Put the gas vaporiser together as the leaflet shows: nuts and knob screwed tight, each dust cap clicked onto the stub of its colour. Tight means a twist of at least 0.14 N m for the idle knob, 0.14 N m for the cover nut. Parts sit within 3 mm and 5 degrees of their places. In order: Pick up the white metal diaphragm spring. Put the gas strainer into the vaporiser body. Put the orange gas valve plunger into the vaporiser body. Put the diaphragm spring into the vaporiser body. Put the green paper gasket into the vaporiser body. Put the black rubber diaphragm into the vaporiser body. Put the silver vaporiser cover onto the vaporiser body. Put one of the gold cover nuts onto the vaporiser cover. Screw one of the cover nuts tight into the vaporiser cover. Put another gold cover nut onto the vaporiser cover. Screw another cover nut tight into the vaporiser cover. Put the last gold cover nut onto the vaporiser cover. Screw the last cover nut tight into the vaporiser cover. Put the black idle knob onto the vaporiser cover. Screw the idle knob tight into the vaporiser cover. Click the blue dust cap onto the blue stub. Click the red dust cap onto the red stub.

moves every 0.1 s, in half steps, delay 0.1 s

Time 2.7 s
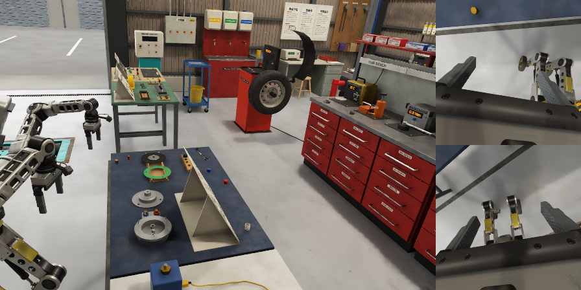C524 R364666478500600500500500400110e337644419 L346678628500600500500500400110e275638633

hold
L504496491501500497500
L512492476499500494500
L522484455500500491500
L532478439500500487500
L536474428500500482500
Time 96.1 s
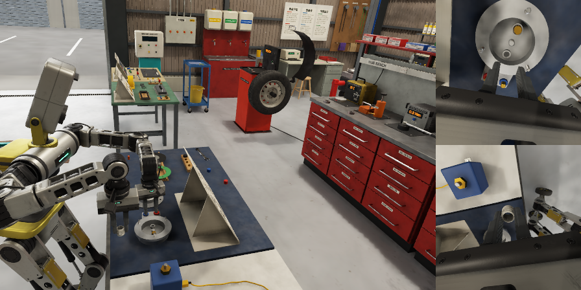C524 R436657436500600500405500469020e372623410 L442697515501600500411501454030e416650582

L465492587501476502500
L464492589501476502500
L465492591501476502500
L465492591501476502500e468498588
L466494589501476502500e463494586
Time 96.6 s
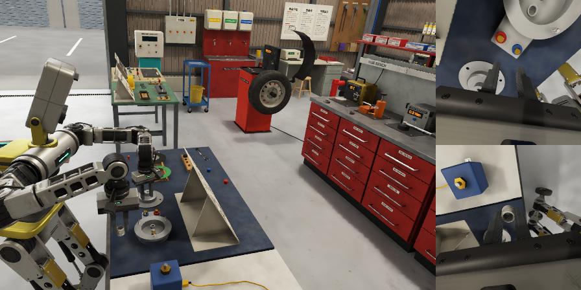C524 R436657436500600500405500469020e372623409 L433695538501600500423501436030e412651606

L467496586501476502500
L466500584501474502500
L462502584501474502500
L461504587500474500500
L463504586500474500500
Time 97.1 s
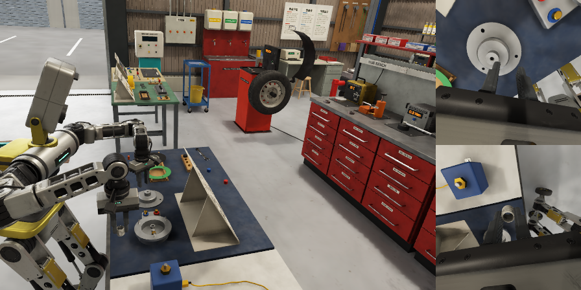C524 R436657436500600500405500469020e372622409 L423694562500600500440500420030e400651629

L462504584501474502500
L463504583501474502500
L467504586500474500500
L466502589500474500500
L463500590501474502500
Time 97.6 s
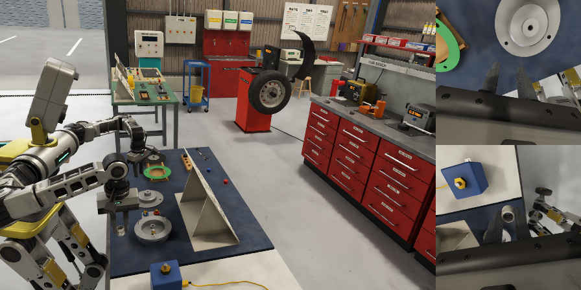C524 R436657436500600500405500469020e372622409 L414695585500600500462500408030e378650647

L462500589501474502500
L463504586501476502500
L463504583502476499500
L465502582502474499500
L466498584500474500500
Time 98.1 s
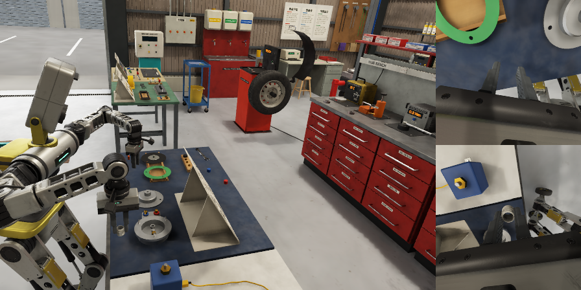C524 R436657436500600500405500469020e372622409 L404696608500600500484500401030e350645656

L467498586500474500500e411484496
L466498584501474502500e418488492
L466500584501474502500e425488488
L467502586500474500500e432490485
L467504586502474499500
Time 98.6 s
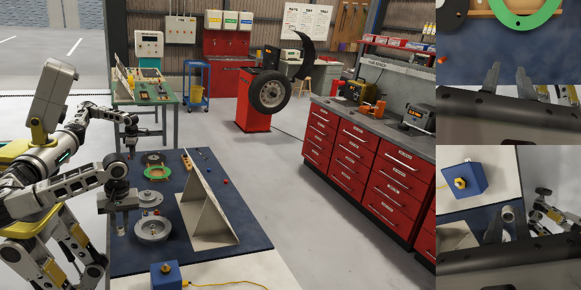C524 R436657436500600500405500469020e372623409 L394695631500600500509500400030e326640655

L467508581503474501500
L468512579501476502500
L468520579500484500500
L467530577e470500488
L468540574
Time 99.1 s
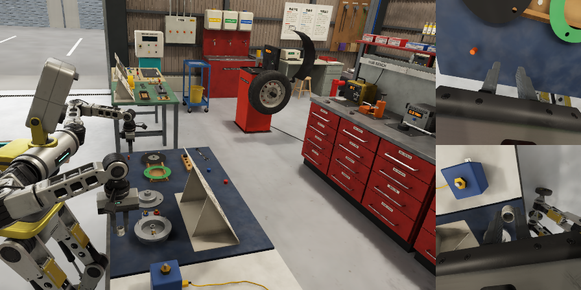C524 R436657436500600500405500469020e372622409 L386698653500600500530500405030e314637651

L470546569
L474540555
L480528541
L488514521
L496504506
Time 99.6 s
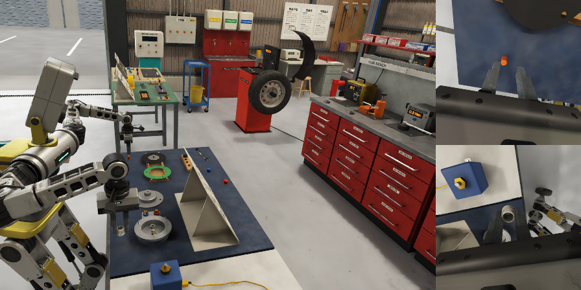C524 R436657436500600500405500469020e372622409 L378708670500600500530500405030e311637649

hold
hold
hold
L500500500500500500496
L500504500
L498508501
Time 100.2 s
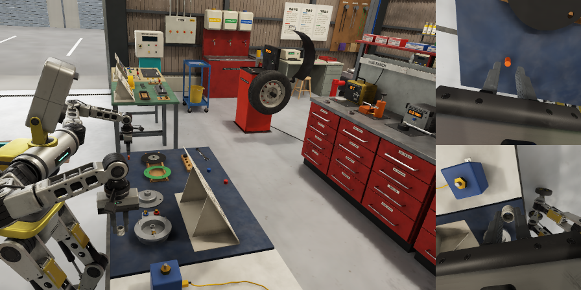C524 R436657436500600500405500469020e372622409 L378709670500600500530501405026e311637649

L498512501
L500512500
L500512500
L498512501500500500497
L498512501
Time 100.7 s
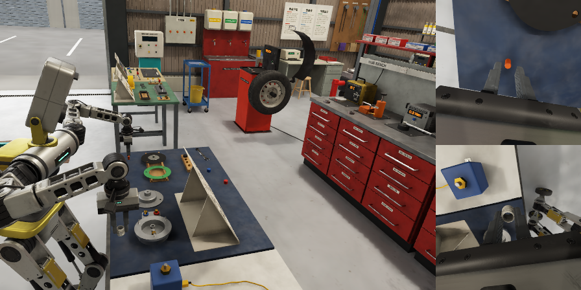C524 R436657436500600500405500469020e372622409 L378712671500600500530500405026e311637650

L500512500
L500512500
L498512501
L498512501
L498510501
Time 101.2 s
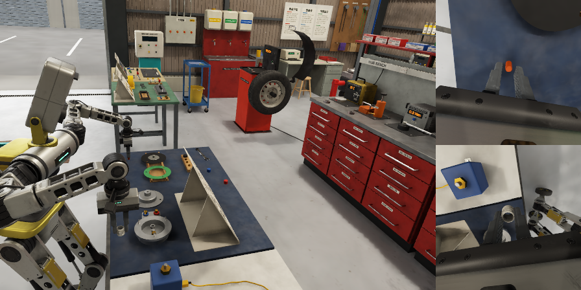C524 R436657436500600500405500469020e372622409 L377715671500600500530500405023e312638650

hold
hold
L500500500500500500496
hold
L500500500500500500496
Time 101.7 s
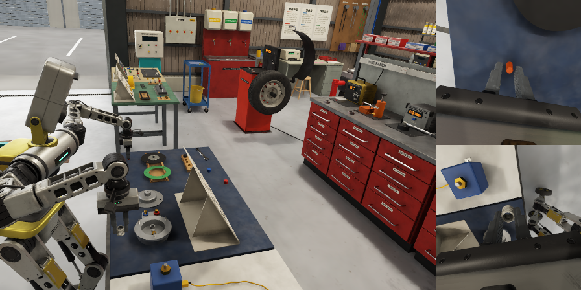C524 R436657436500600500405500469020e372622409 L377716671500600500530500405019e312638650

hold
L502500499500500500496
hold
L500500500500500500497
hold
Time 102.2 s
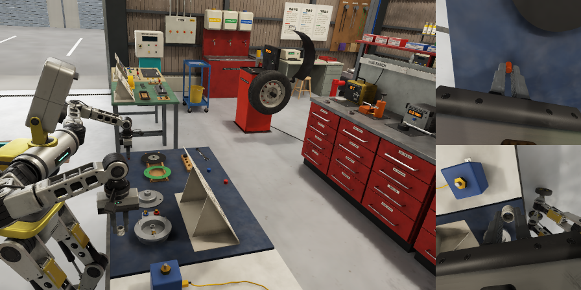C524 R436657436500600500405500469020e372622409 L377716671500600500530500405012e312638650

L500500500500500500497
L500500500
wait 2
L500482500e495506498
L502460499
L503438496
L504428489
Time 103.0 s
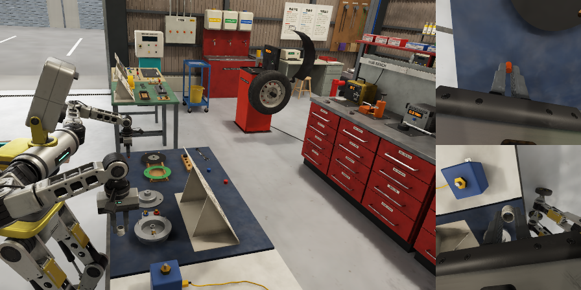C524 R436657436500600500405500469020e372622409 L377712671500600500530500405011e311638650

L511436472500506500500
L519454453500514500500
L525474434500520500500
L532486421500524500500e515508508
L537488419498526501500
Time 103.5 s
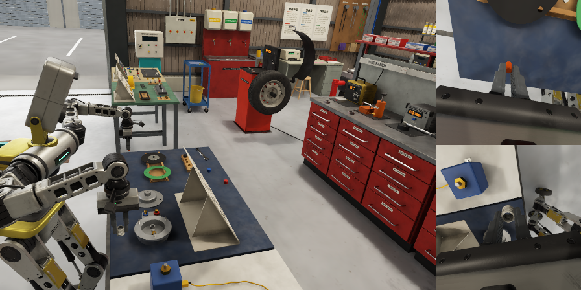C524 R436657436500600500405500469020e372622409 L381698661500600501521501402011e310636649

L542486419498526501500
L539490418500524500500
L539492418500524500500
L537492419498524501500
L537492417498524501500
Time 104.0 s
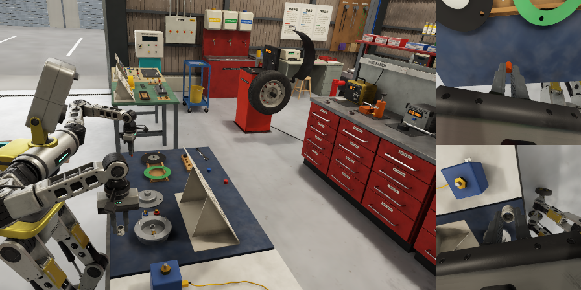C524 R436657436500600500405500469020e372622409 L391695639500600501498501400011e321638653

L537490419500524500500
L540488419500526500500
L539488418498526501500
L538488416498526501500
L537492414500528500500
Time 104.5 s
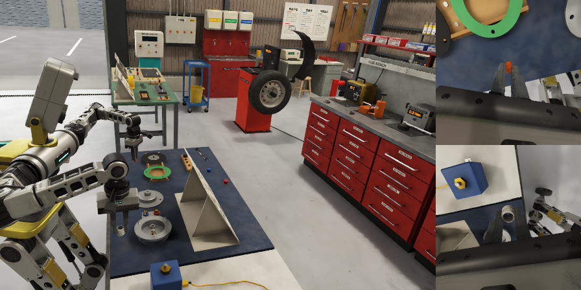C524 R436657436500600500405500469020e372622409 L402692617499600501475501403011e342642656

L536498415499530498500
L536502415499532498500e598516478
L537502417500532500500
L538502416500532500500
L537502417498532501500
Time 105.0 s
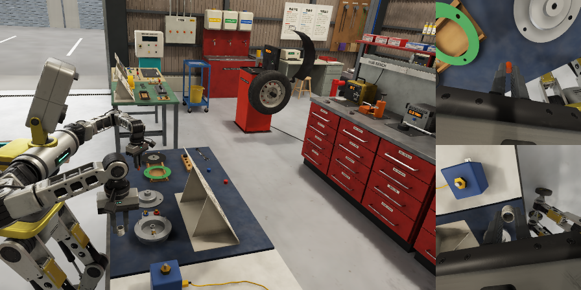C524 R436657436500600500405500469020e372622409 L411691594500600501449501414011e370648651

L537502419498532501500
L538500420499532498500
L536500419499534498500
L534500416500534500500
L536500415500532500500e566494427
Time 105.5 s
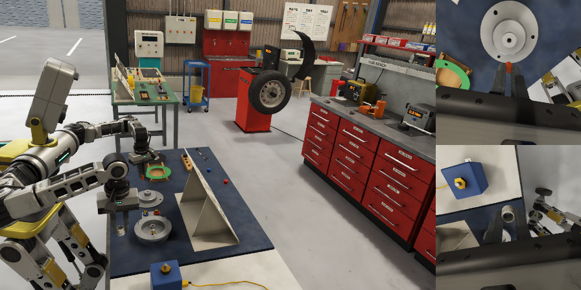C524 R436657436500600500405500469020e372622409 L421691572500600501425500434011e393651636

L537500414499532498500
L536500415497532499500
L532502417498532501500
L531506419500528500500
L531508419499524498500
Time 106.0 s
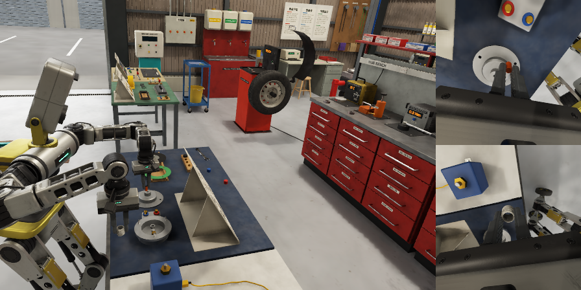C524 R436657436500600500405500469020e372623410 L431692549499600500409499459011e408651615

L529510416499514498500
L528512412
L528512412
L529514416
L530522427
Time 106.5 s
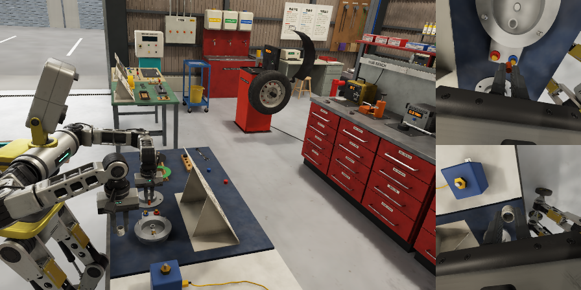C524 R436657436500600500405500469020e372623410 L439694526499600501405500470011e415651592

L528532439
L517540462
L507538483
L503524496
L500510500
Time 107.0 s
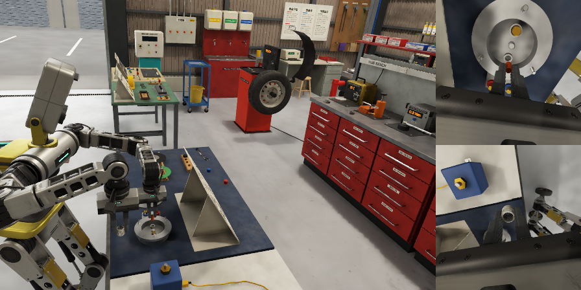C524 R436657436500600500405500469020e372623410 L444703512500600501405500470011e416654578

hold
hold
L501504502e500494504
L500510504
L501518506
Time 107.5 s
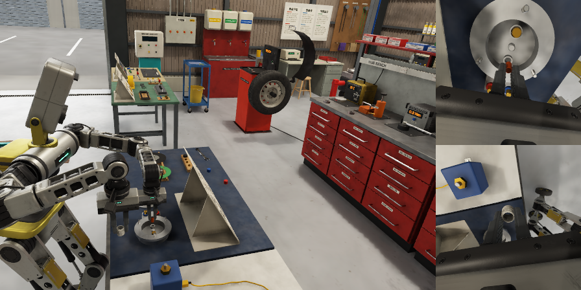C524 R436657436500600500405500469020e372622409 L444704512500600500405500470011e416654578

L500524504
L502520504
L501514502
L501508502
hold
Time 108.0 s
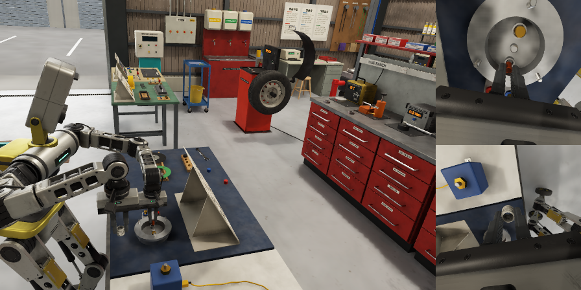C524 R436657436500600500405500469020e372622409 L444709513500600500405500470011e415656579

L500500500
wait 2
L499500498
L499502498
L499502498
L499502498
L499504498
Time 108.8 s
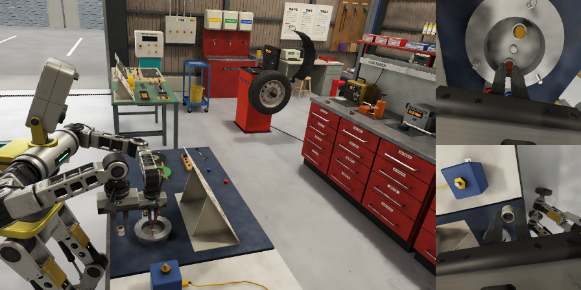C524 R436657436500600500405500469020e372622409 L444710513500600500405500470011e415657579

hold
L500504500
L500504500
L500506500
L500508500
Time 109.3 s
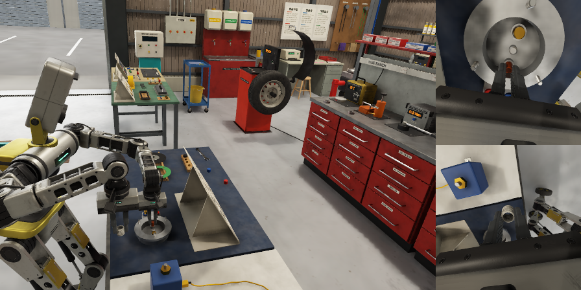C524 R436657436500600500405500469020e372622409 L444711513500600500405500470011e415657579

hold
L500504500
L500504500
L500504500
L500504500
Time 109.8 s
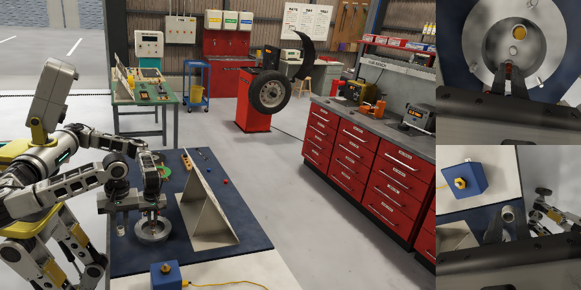C524 R436657436500600500405500469020e372622409 L444712513500600500405500470011e415658579

L499504503
L499504503
L499506503
L501508502
L501510502
L500500500500500500500
hold
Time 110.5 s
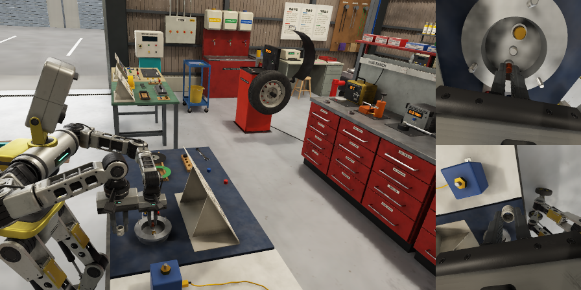C524 R436657436500600500405500469020e372622409 L444712513500600500405500470011e415658579

hold
hold
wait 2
L501500502500500500507
hold
hold
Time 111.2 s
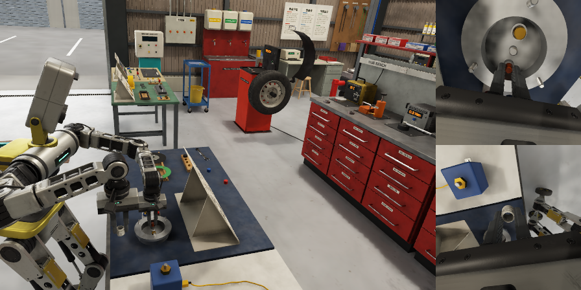C524 R436657436500600500405500469020e372622409 L444712513500600500405500470018e415658579

L500492500
L499482498
L500468500
L498458501
L500452500
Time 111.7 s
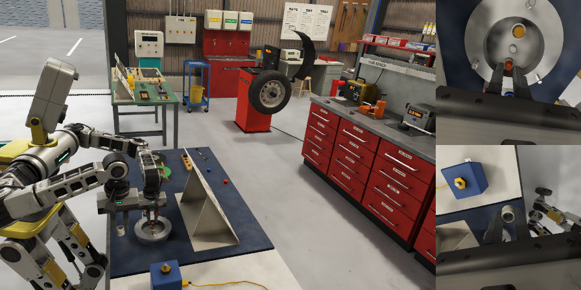C524 R436657436500600500405500469020e372622409 L444709513500600500405500470018e415657579

L500452500
L500460500
L500470500
L501482497
hold
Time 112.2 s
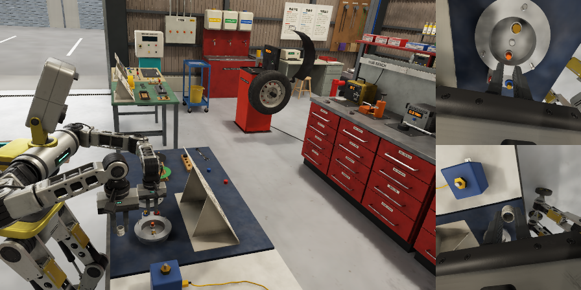C524 R436657436500600500405500469020e372622409 L444697513500600500405500470018e416652579

L500500500
hold
L499500503
R502504508 L496498515500506500500
R504508518 L492496533500512500500
R506512530 L488494555500518500500
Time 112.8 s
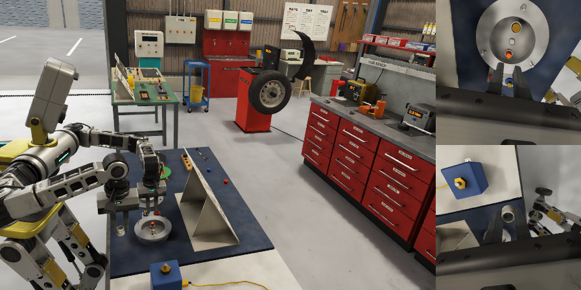C524 R436658436500600500405500469020e372622410 L444696514500600500404500471018e416651580

R508518538 L482490572501526502500
R509522545 L478490581501530502500e489496581
R508524547 L476490581500530500500e486490583
R508526547 L475488584500530500500e480494581
R510526546 L475486584501530502500
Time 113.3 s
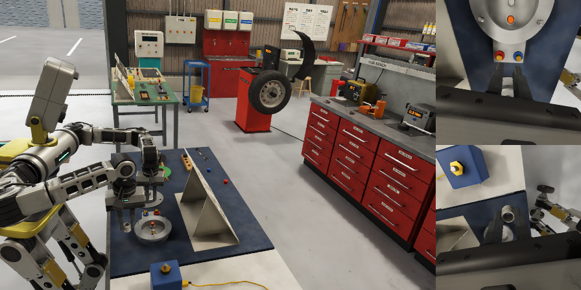C524 R438662447500600500405500469020e377622412 L439694533501600500400501494018e414650600

R511522548 L477484583501528502500
R509522549 L480486581501528502524
R506524548 L483488582500528500500
R505524547 L481494588500528500500
R505526547 L485500590501528502500
